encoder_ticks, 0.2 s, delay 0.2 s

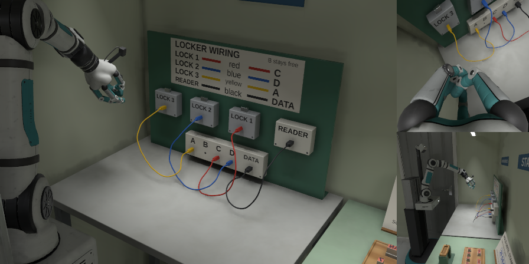R joints -33 12 102 138 -45 57, 635 228 297, 62 -16 -76, -78 -7 -62, 15, tips 0 2 137, -19 5 104, 13 18 147, -13 18 147, 5 7 124. Torso joints 613. Base. Camera -394 -711 788, 77 48 -41, 53 -85 1
1677,2180,3210,3615,1538,2695,15,0,2,137,-19,5,104,13,18,147,-13,18,147,5,7,124,613,0,0,2048

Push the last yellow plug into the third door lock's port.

1631,2095,3280,3613,1498,2724,53,0,-36,147,34,-11,146,21,29,147,-21,28,147,-34,-11,147,613,0,0,2048
